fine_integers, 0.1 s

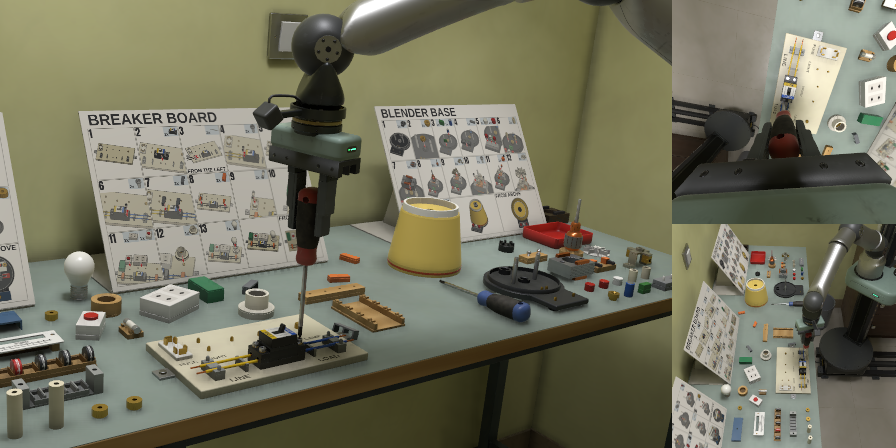R 688 58 202, 0 -1 -100, 84 -54 1, 33. Camera 601 1122 500, 5 -96 -27, -99 -7 9
68830,5754,20183,27457,15047,-65,3285

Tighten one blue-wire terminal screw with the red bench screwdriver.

68825,5755,20283,24077,20006,-32,27
